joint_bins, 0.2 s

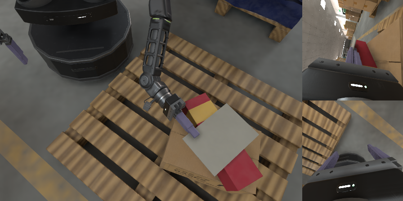R joints -19 19 -8 103 -19 64 20, 489 -162 523, 0 0 -100, 0 -100 0, 110. L joints 40 73 33 72 -10 -58 -134, 804 441 423, 89 45 0, 0 0 -100, 1. Torso joints 80. Camera 962 255 1050, -44 8 -90, 15 99 2

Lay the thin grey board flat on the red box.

128 128 128 128 128 128 128 255 128 127 128 129 129 128 128 47 128
